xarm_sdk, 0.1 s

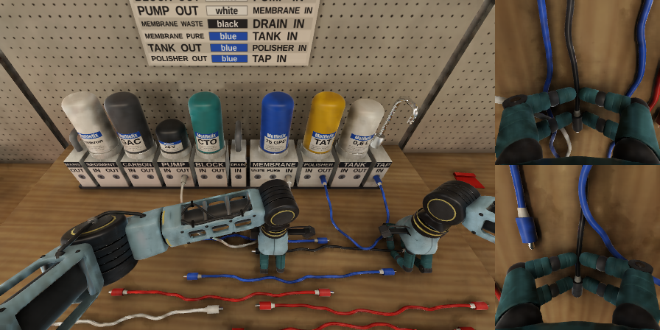R 389 -383 -8, 0 0 -100, 100 1 0, 1, tips 19 -8 109, 19 10 109, -19 13 108, -19 -13 108. L 388 -58 -8, 0 -1 -100, -100 2 0, 2, tips 19 8 109, 19 -9 109, -19 -14 108, -19 13 108. Base. Head 0 45. Camera 134 -2 568, 71 0 -71, 0 -100 0
right.set_servo_cartesian([388.8, -383.0, -7.8, -179.9, -0.1, 90.3])
right.set_gripper_position(10)
right.move_thumb(18.6, -7.7, 108.9)
right.move_index(18.6, 9.9, 108.8)
right.move_middle(-18.6, 13.4, 108.4)
right.move_ring(-18.6, -12.8, 108.4)
left.set_servo_cartesian([387.8, -58.4, -7.9, 179.8, -0.3, -91.1])
left.set_gripper_position(12)
left.move_thumb(18.6, 8.3, 108.8)
left.move_index(18.6, -9.4, 108.7)
left.move_middle(-18.6, -13.9, 108.0)
left.move_ring(-18.6, 12.9, 108.2)
base.move(0.0, 0.0, 0.0)
head.move(0.0, 45.0)

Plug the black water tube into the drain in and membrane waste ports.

right.set_servo_cartesian([387.1, -384.0, -0.3, -179.9, 0.0, 90.3])
right.set_gripper_position(0)
right.move_thumb(18.6, -5.1, 107.4)
right.move_index(18.6, 5.6, 106.3)
right.move_middle(-18.6, 10.0, 106.8)
right.move_ring(-18.6, -8.9, 106.4)
left.set_servo_cartesian([386.6, -59.5, -0.1, 179.7, -0.2, -91.0])
left.set_gripper_position(0)
left.move_thumb(18.6, 5.3, 107.2)
left.move_index(18.6, -5.3, 106.4)
left.move_middle(-18.6, -11.2, 106.5)
left.move_ring(-18.6, 10.2, 106.6)
head.move(0.0, 44.8)
